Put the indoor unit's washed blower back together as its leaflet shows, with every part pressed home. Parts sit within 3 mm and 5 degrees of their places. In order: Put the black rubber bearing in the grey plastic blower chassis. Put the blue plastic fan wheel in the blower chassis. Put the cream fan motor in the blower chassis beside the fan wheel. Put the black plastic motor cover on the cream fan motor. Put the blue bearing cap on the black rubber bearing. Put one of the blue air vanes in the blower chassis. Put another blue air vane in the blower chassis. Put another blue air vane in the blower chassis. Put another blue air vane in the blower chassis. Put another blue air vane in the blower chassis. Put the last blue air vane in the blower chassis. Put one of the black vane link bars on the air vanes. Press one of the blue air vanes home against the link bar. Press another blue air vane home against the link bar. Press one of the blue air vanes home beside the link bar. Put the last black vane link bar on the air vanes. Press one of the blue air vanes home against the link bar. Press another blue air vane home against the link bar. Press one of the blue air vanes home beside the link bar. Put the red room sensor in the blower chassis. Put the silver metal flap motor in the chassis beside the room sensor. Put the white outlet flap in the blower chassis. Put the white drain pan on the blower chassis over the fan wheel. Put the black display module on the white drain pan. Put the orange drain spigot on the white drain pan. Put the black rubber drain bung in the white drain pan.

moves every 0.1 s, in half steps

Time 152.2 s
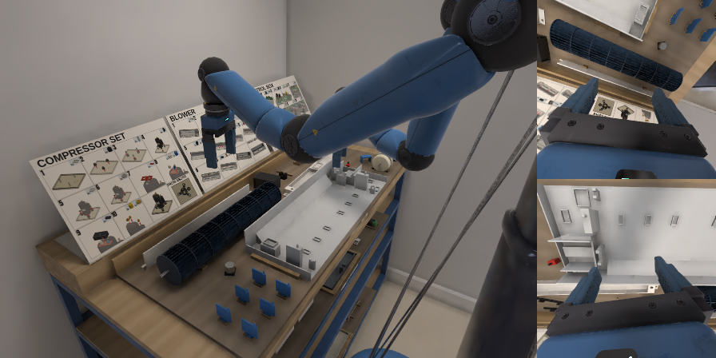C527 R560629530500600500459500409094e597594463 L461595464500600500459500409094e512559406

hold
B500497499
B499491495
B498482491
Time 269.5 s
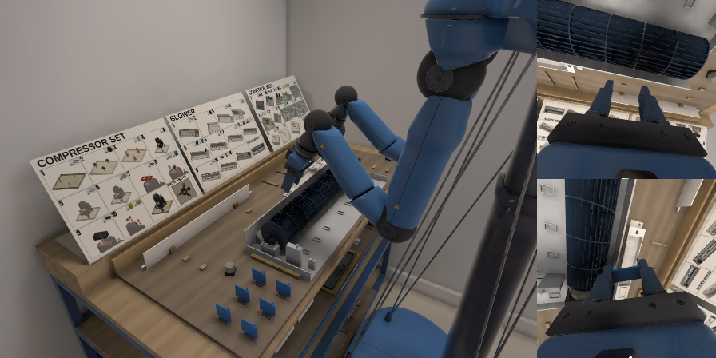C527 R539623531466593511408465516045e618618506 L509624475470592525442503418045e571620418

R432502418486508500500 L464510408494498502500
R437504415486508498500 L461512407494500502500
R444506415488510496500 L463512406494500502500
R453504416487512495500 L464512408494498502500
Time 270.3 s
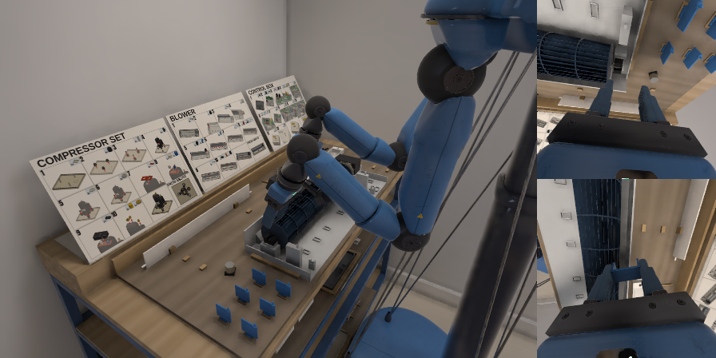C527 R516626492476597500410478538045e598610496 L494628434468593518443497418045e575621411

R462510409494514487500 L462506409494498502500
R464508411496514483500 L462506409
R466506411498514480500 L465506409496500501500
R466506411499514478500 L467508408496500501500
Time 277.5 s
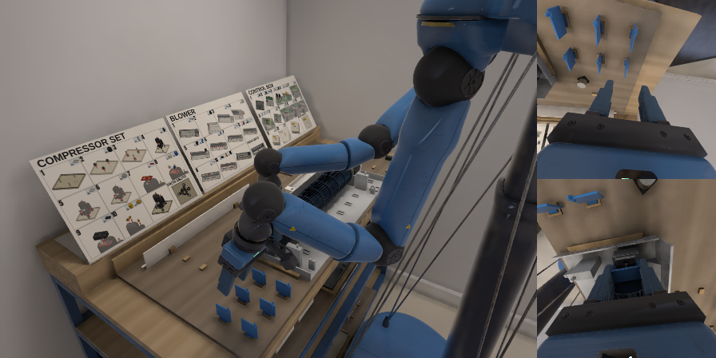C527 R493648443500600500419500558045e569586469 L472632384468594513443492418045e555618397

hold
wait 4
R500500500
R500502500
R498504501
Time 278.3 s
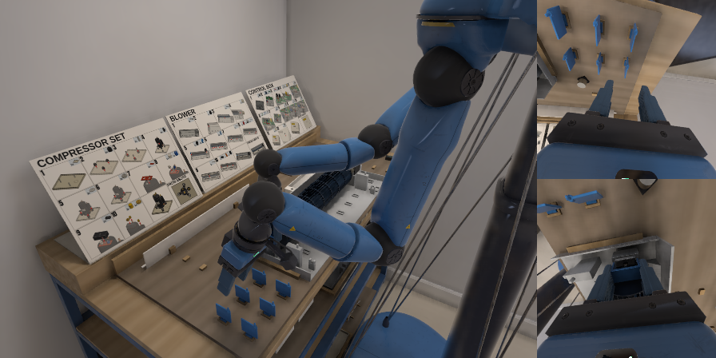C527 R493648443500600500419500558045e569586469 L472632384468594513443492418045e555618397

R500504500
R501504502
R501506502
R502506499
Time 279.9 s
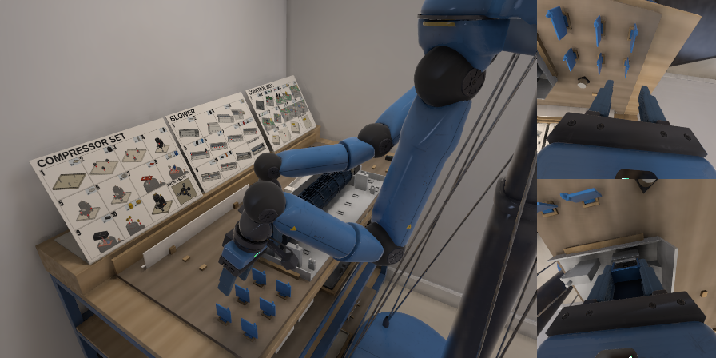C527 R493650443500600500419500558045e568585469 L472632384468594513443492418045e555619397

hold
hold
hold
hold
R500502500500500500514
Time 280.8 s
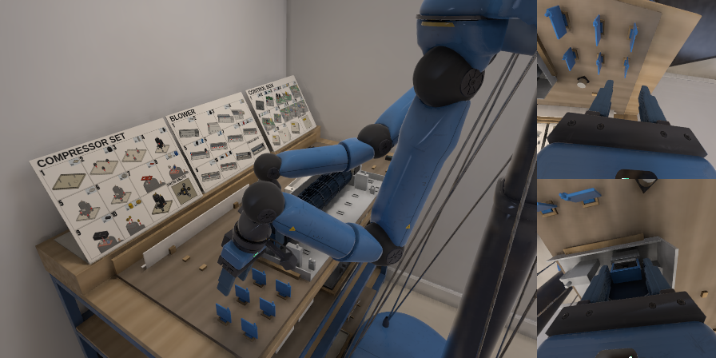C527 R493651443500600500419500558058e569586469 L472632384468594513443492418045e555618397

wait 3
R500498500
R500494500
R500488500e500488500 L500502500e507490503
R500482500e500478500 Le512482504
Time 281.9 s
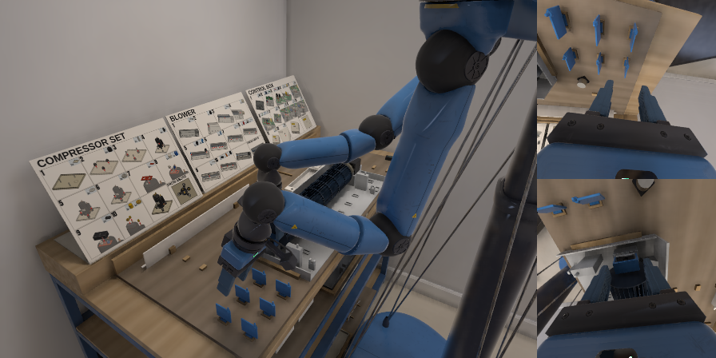C527 R493643443500600500419500558058e569578469 L472632384468594514443493418045e558612398

R500462500e500462500 Le516464506
R500460500e500462500 Le516464506
R500458500e500462500 Le515464504
R500460500e500462500 Le513464505
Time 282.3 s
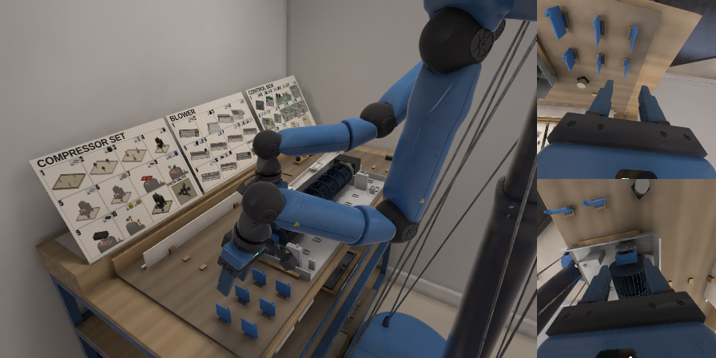C527 R493634443500600500419500558058e569570469 L472632384468594514443493418045e561604399

R500464500e500462500 Le512462504
R500468500e500464500 Le511464505
R500472500e501470502 Le510470503
R500478500e501478502 L500498500e507478503
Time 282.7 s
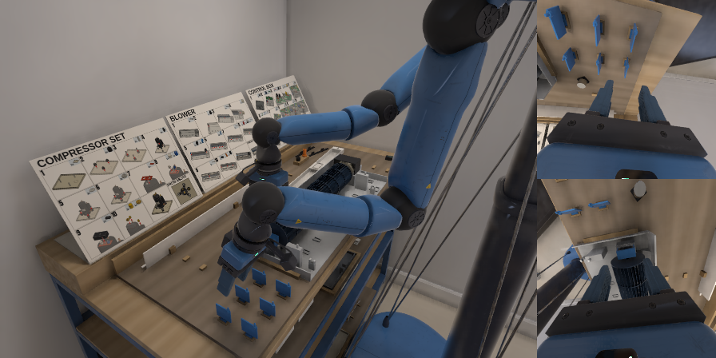C527 R493627443500600500419500558058e569562469 L472632384468594514443493418045e564596400

R500482500e501486502 L500496500e504484502
R500488500
hold
hold
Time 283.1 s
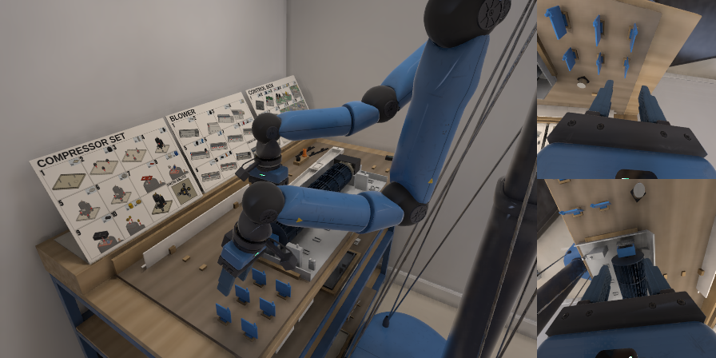C527 R493624443500600500419500558058e569560469 L472632384468594513443492418045e564594400

L500498500
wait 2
R513498522 L505500504499500498503
R525496546 L510502507498500497500
R534496569 L516504513499500496500
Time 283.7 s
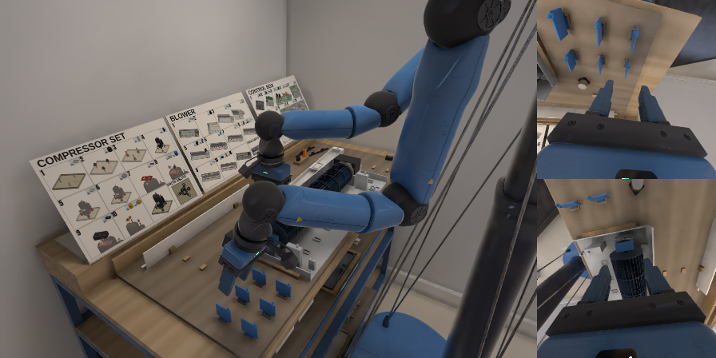C527 R496624448500600500419500558058e572565472 L473632384469594513443493418045e565595401

R540494587 L520504515498500494500
R540496591 L523504515497500492494
R537498589 L522506514497500492500
R538498591 L521508512497500492500
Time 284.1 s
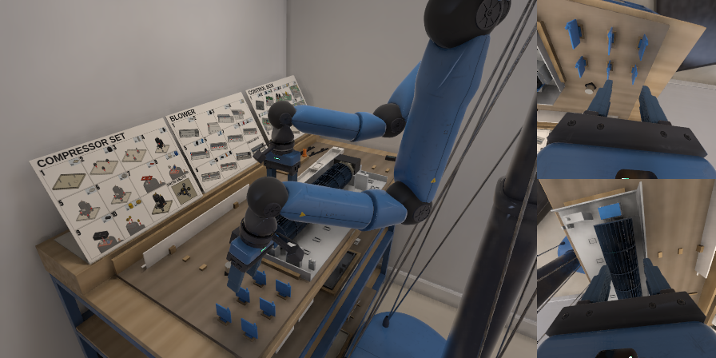C527 R504623467500600500419500558058e582576482 L477633388474596511443494418042e567595402

R542496590 L521508512497500495500
R544496589 L519506513497500495500
R543498588500498500500 L519506516497500492500
R541498589 L519508516497500492500
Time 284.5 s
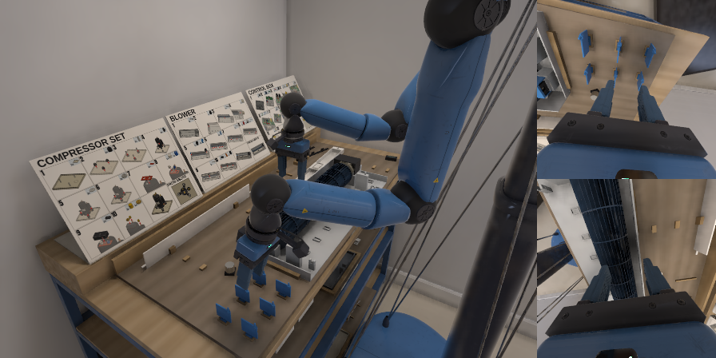C527 R513622487499600500418500558058e591583490 L481635391479597509442495418042e570595403

R538498591 L519510516498500494503
R537496589 L519510513498500494500
R536494585502500503500 L521508512497500492497
R535496583 L520508515497500492500
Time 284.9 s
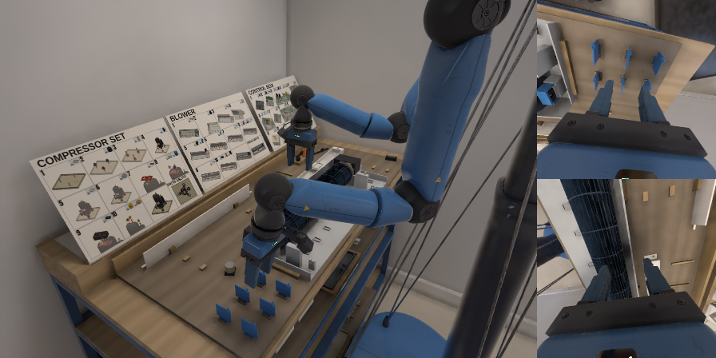C527 R521621507498600500418498557058e598586497 L486637394484599507442496418045e572595403

R533498584502502503503 L520508515498500494493
R534498589502502503500 L522508514498500494500
R535500591502502503500 L520506515497500492500
R537502589501502502496 L519506516497500492500
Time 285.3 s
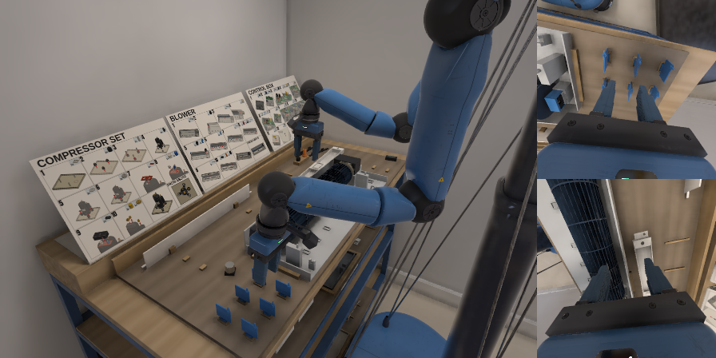C527 R529621526495600501419496558061e604588503 L490639397489599505442497419038e575595404

R538502588503502500494 L519506516497500492500
R539500590 L522508514497500492500
R539498593502502499500 L521510512498500494503
R538498591500502497500 L521512512498500494500
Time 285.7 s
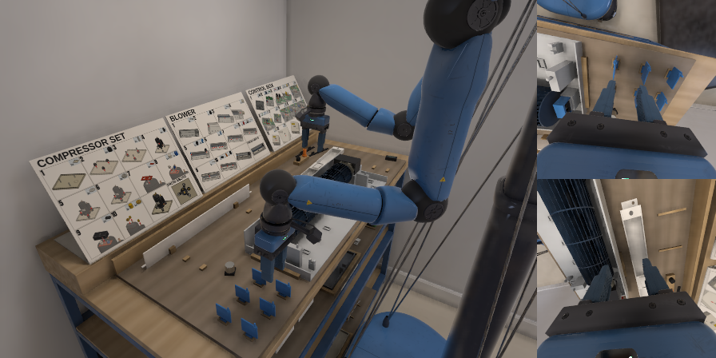C527 R537621547495600502420495559055e606588509 L495641400494600502442499419038e577595404

R535496588502502496500 L521512512497500492500
R535496591499502496500 L518514512498500494496
R536498592498502494500 L514518512498500497500
R538496591499502496503 L510522510
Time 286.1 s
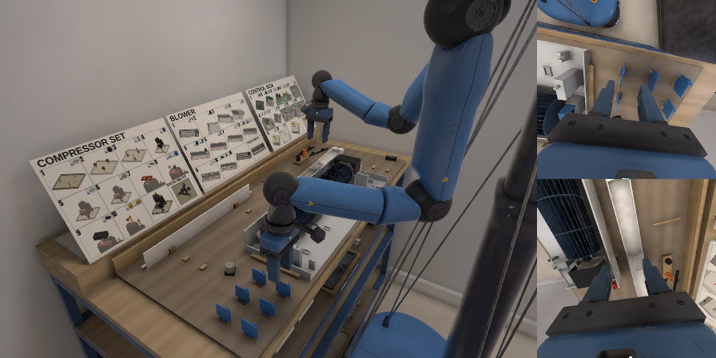C527 R545621567499600501420498560055e605585518 L499644403499600500442500419041e579595404

R538496588498502497497 L506524505
R537494589 L506524501
R532494590 L504524499
R532494590502502499500 L503524500
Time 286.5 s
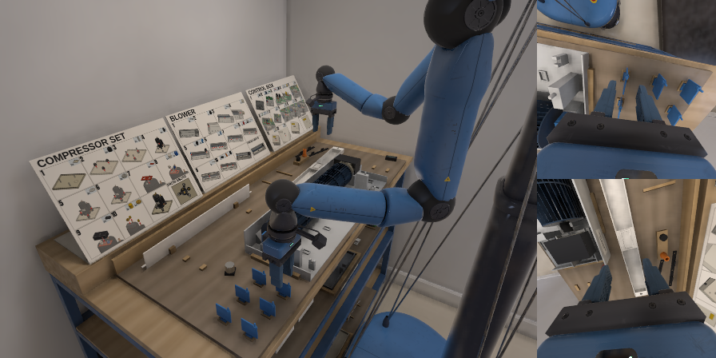C527 R553620587500600499421500561052e604580529 L500650404499600500442500419036e580595404

R533496592 L500524503
R532494590503502500500 L500524503
R530492584 L500522503
R524494569500502500500 L501518502
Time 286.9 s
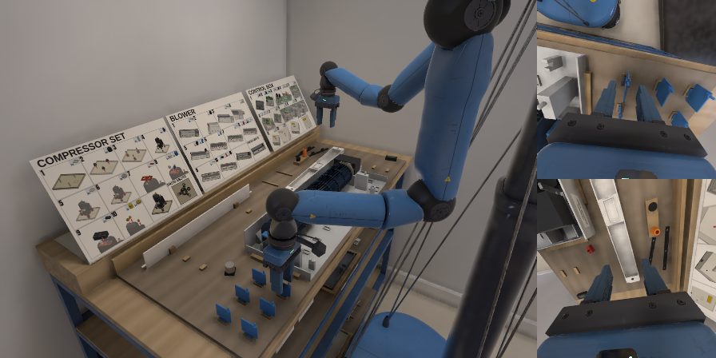C527 R560619604500600500422500562052e604573541 L500655404499600500442500419036e580595404

R518498549500502500503 L501514502
R510498525 L501508502
hold
hold
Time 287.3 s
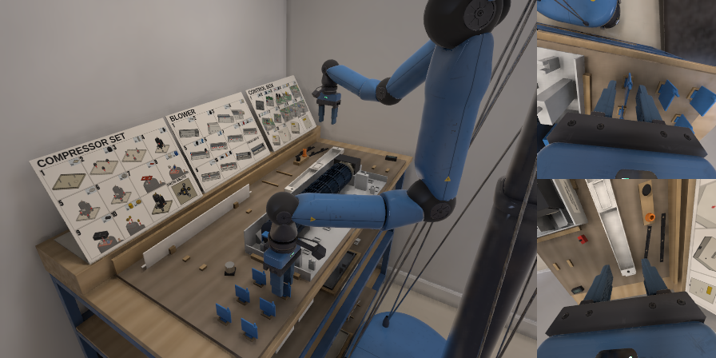C527 R563619614500600499422501563052e604569546 L500657405499600500442499419036e580595404

R499500498500500500503
R500500500500500500496 L500500500
hold
hold
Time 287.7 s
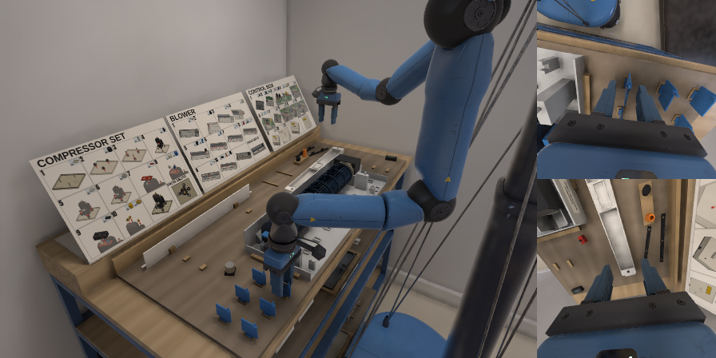C527 R563619614500600500422500563051e604569546 L500657405499600500442499419036e580595404

hold
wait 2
L500500500502500499463
hold
hold
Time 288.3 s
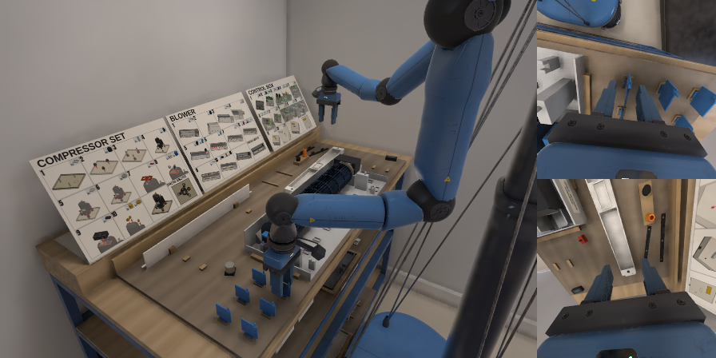C527 R563619614500600500422500563051e604569546 L500657405499600501442500419036e580595404

hold
hold
hold
hold
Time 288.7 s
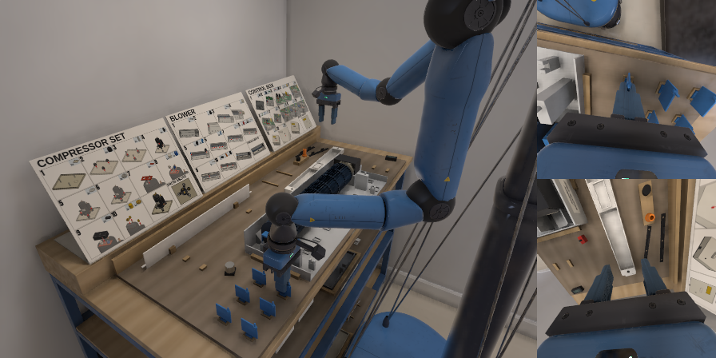C527 R563619614500600500422500563051e604569546 L500658405499600501442500419002e580595404

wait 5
L503498500
hold
hold
hold
L503484500
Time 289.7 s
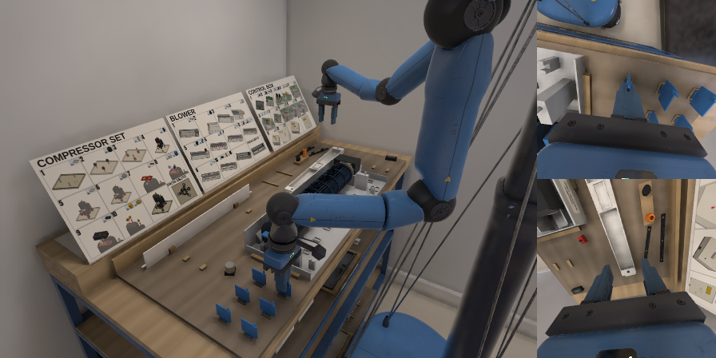C527 R563619613500600500422500563051e604569546 L500657405499600501442500419002e580595404

L504468502
L506452513
L509442520
L511440526
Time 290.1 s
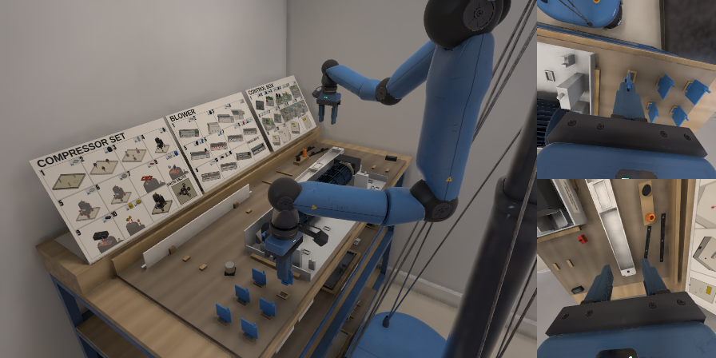C527 R563619614500600500422500563051e604569546 L502648407499600501442500419002e582595403

L513444532
L515448538
L518454543
L523468550
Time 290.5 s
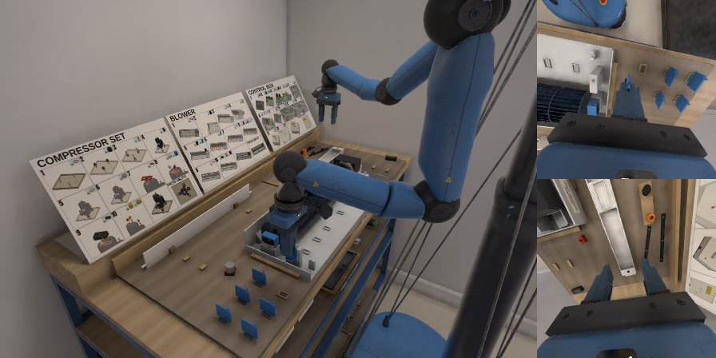C527 R563619614500600500422500563051e604569546 L505636416499600500442500419002e582595403

L528482556
L530492560500500500500
L530498562
L528500561
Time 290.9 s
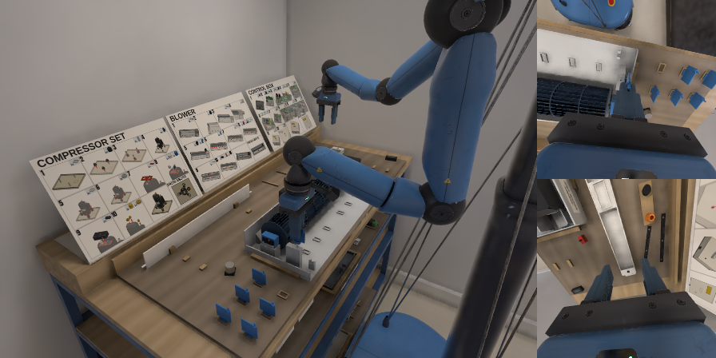C527 R563619614500600500422500563051e604569546 L511633429499600500442499419002e584595400

L528502556
L527512555
L525526553
L521542539
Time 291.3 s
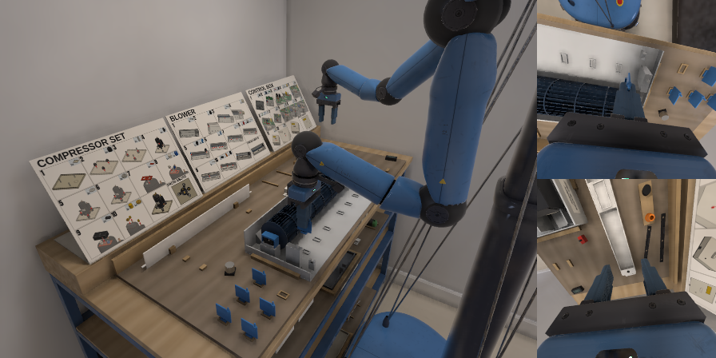C527 R563619614500600500422500563051e604569546 L517636441499600500442499418002e583595398

L516554526
L510562515
L506562508
L501552502
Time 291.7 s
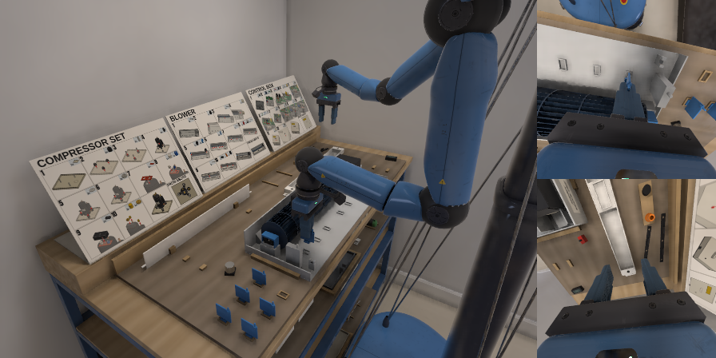C527 R563619614500600500422500563051e604569546 L520649445499600500442500419002e584594397

L499538498
L499520498
hold
hold
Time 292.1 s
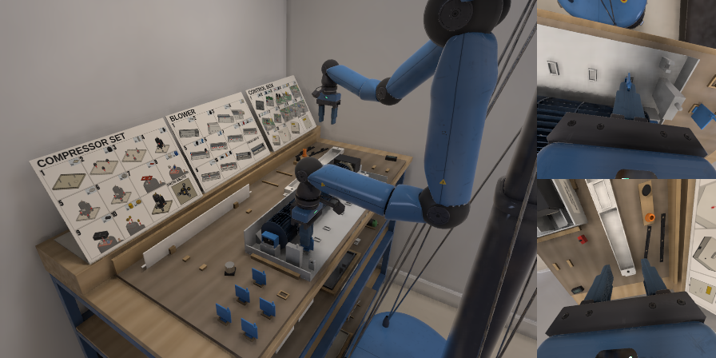C527 R563619614500600500422500563051e604569546 L520655445499600500442500419002e584594397

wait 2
L497500500
L496502498
L498504497
L498504497
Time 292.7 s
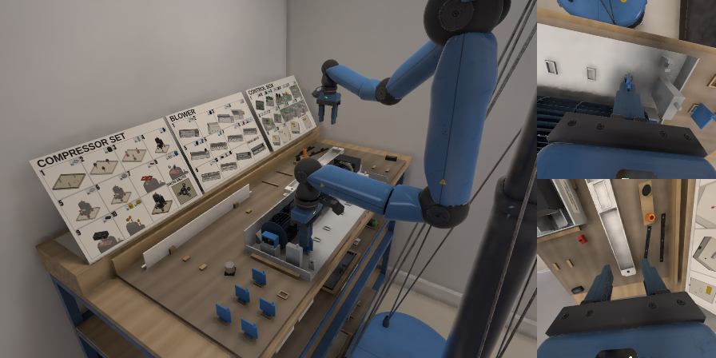C527 R563619614500600500422500563051e604569546 L519655445499600500442500418002e584594397

L500504497
L502504499
L503506498
L502506499
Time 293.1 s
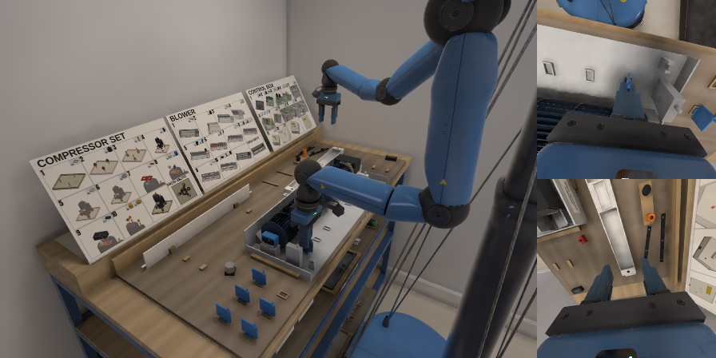C527 R563619614500600500422500563051e604569546 L519656444499600500442500419002e584594397

L499506498
L499506498
L499508498
L499510498
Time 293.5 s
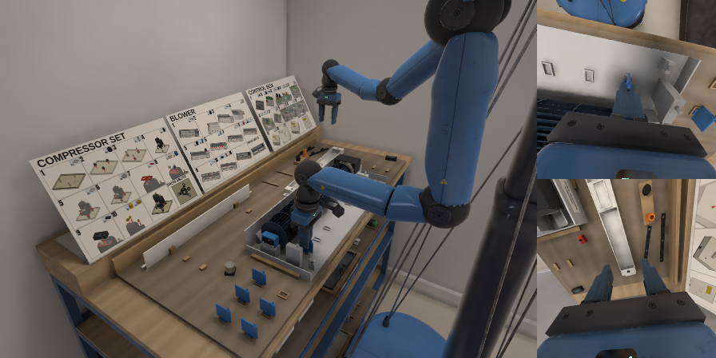C527 R563619614500600500422500563051e604569546 L519657444499600501442500419002e584594397

hold
L499500498
hold
hold
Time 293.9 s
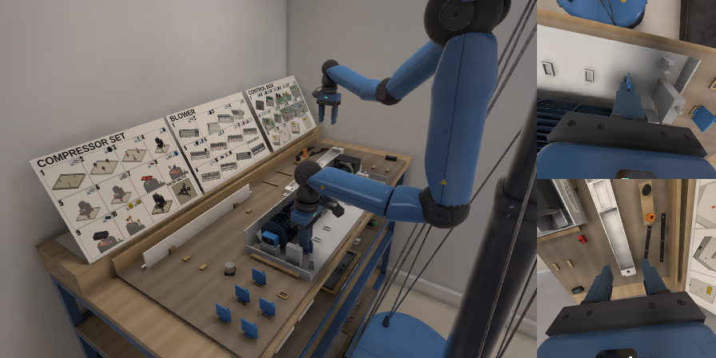C527 R563619614500600500422500563051e604569546 L519657444499600501442500419002e584594397

hold
hold
hold
L500500500500500500532
hold
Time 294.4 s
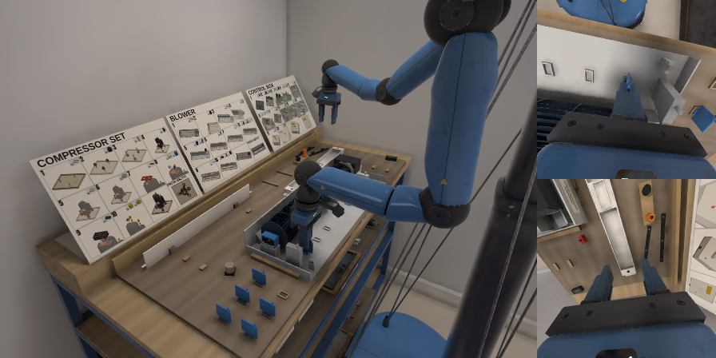C527 R563619614500600500422500563051e604569546 L519657444499600501442500418002e584594397

hold
hold
hold
hold
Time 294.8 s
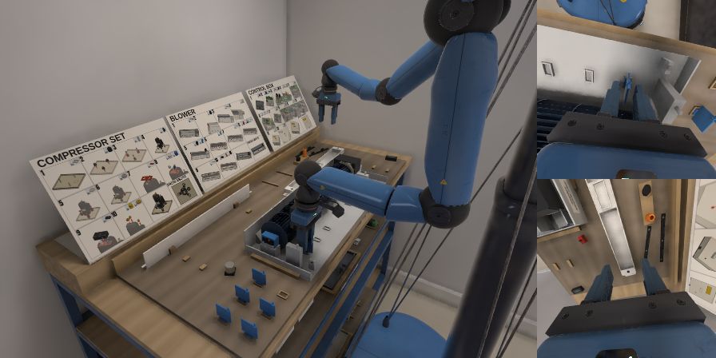C527 R563619614500600500422500563051e604569546 L519657444499600501442500419033e584594397

hold
hold
L500492500
L502474499
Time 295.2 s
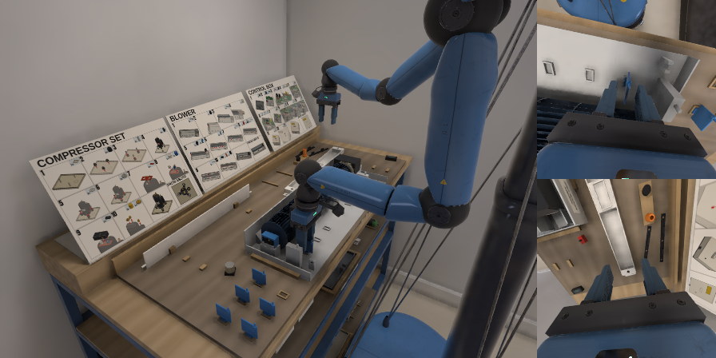C527 R563619614500600500422500563051e604569546 L519655444499600501442500419034e584594397

L500456497499500498500
L496440498
L487436492
L478442479
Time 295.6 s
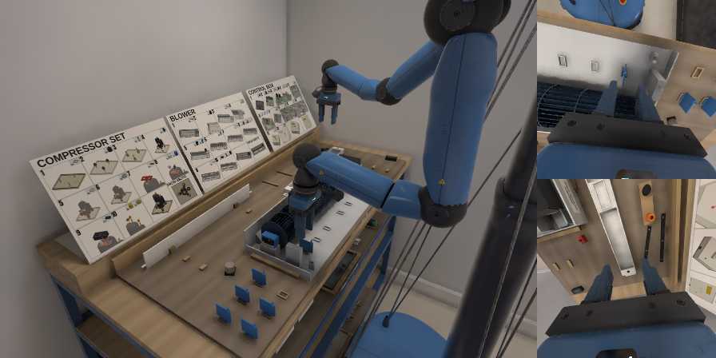C527 R563619614500600500422500563051e604569546 L517642443500600500442500419034e583595398

L465458468
L452480460
L444496456
L443502455
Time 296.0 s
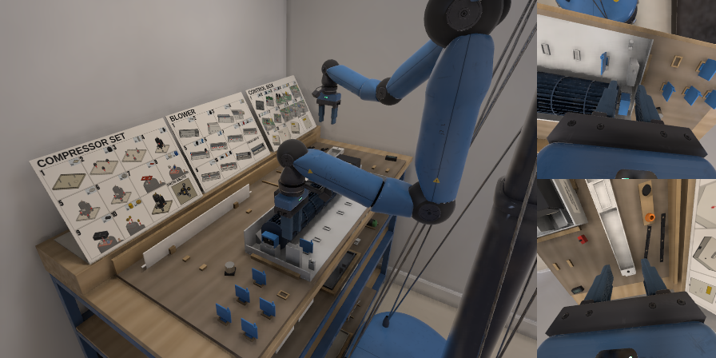C527 R563619614500600500422500563051e604569546 L506638434500600501442501419034e579595402

L442502456
L442500456
L442502456
L442506456
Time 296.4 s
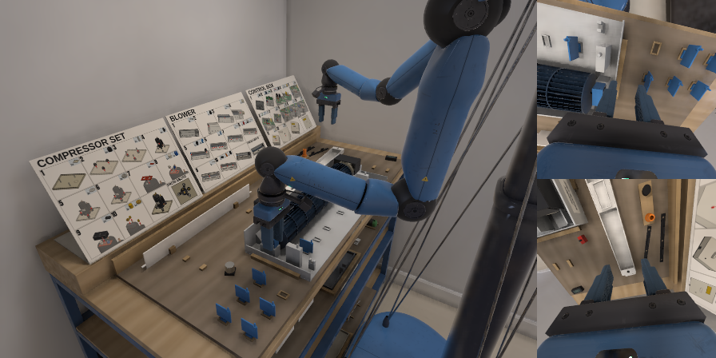C527 R563619614500600500422500563051e604569546 L493639424500600501442501419034e571595405

L447516459
L459534463
L472552471
L486564483
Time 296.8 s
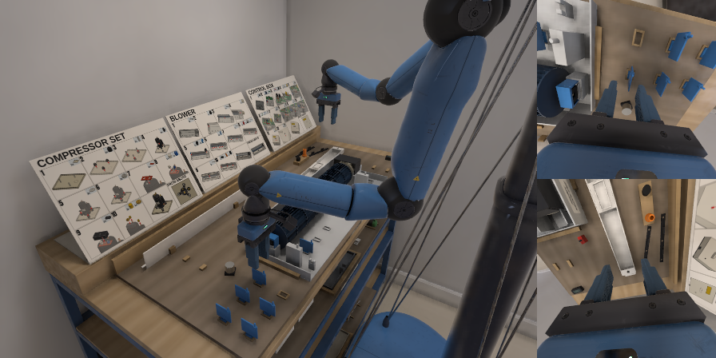C527 R563619614500600500422500563051e604569546 L485648417500600500442501419034e564594405

L494562492
L499550496
L500532497
L500514500
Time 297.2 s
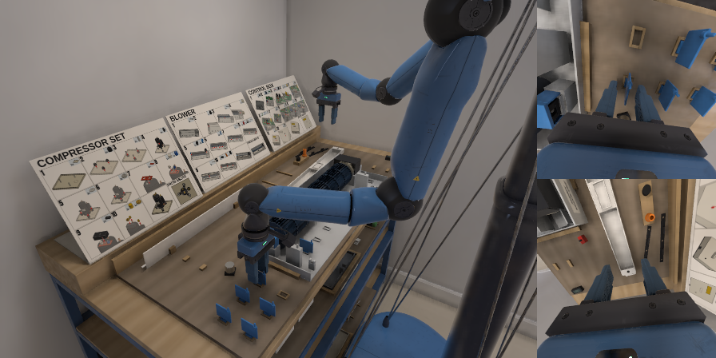C527 R563619614500600500422500563051e604569546 L485658416500600500442500419034e564594405

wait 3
L502500499500500500466
hold
hold
L500498500
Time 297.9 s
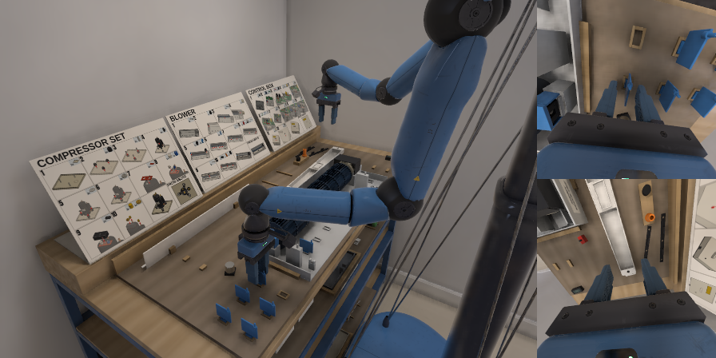C527 R563619614500600500422500563051e604569546 L485658416500600500442500419034e564594405

hold
hold
hold
hold
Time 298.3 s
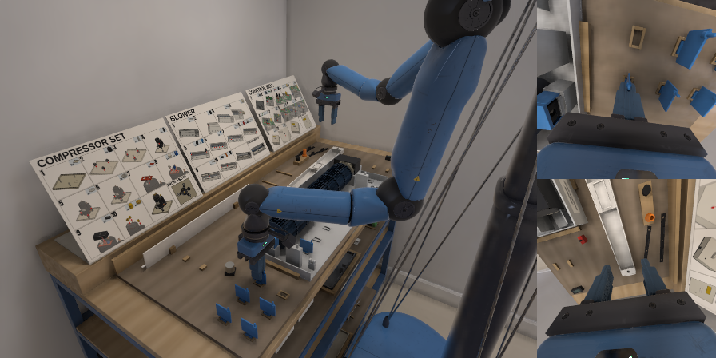C527 R563619613500600500422500563051e604569546 L485658416500600500442500419002e564594405

hold
hold
L500482500
L500462500
L506444501
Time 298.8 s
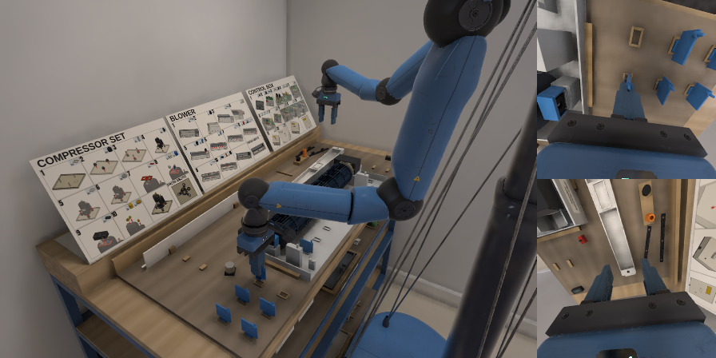C527 R563619614500600500422500563051e604569546 L485652416500600500442500419002e564594405

L513434505
L526436509
L538444512
L549458521
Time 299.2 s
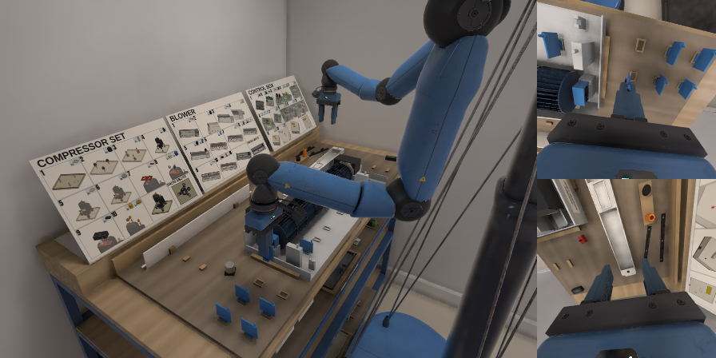C527 R563619614500600500422500563051e604569546 L491639418499600500442500419002e568595405

L558470533
L564478538
L565482540
L559486542
